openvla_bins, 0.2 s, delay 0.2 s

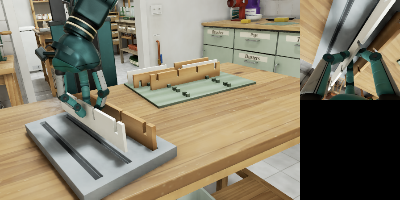R -140 20 542, 6 93 37, 77 -28 57, 14, tips 0 -10 153, 16 9 153, -16 9 152. Base. Camera 289, -6 -93 -36

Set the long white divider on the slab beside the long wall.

128 129 128 128 128 128 0 128 128 128 128 128 128 128 128 128 128 128 128
